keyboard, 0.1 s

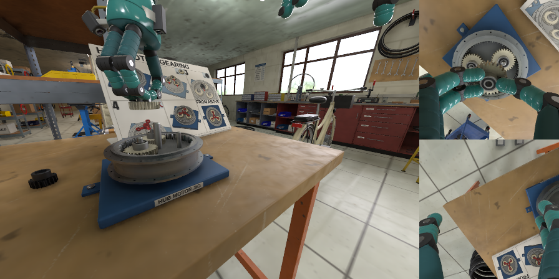R 173 -115 223, 0 100 0, -98 0 -21, 126, tips 0 -75 146, 12 74 147, -12 74 147. L -110 5 243, -1 100 -8, 13 8 99, 13, tips 0 17 129, 12 -13 131, -12 -14 131. Base. Camera 131, 0 28 96, 100 0 0

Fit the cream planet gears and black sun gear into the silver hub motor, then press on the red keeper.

L> d16 f4 s1 q1 x13
